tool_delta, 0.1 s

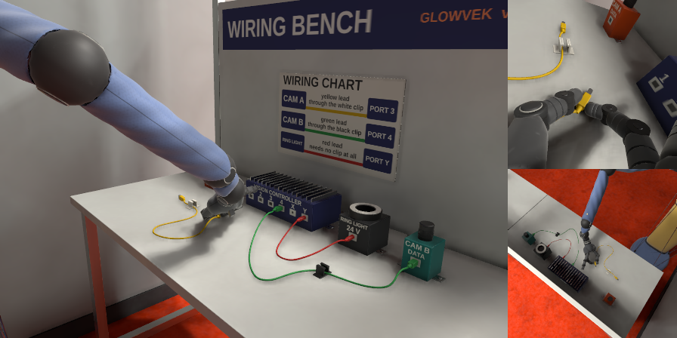R -103 490 1222, -17 54 82, 89 -29 37, 67, tips 0 -27 180, 15 127 155, -15 0 169. Base. Camera 518, 0 28 96, 100 -1 0

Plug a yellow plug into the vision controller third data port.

R502500499500500500485t500509498i500501500m500485490 B500500500
